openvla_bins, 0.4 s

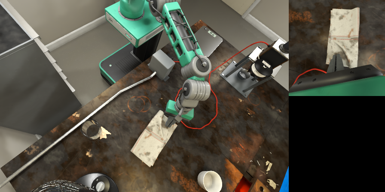R 118 135 724, -23 59 77, -94 -35 -2, 2. Camera 1579, 15 -37 -92

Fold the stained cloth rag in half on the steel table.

139 133 125 124 164 145 11
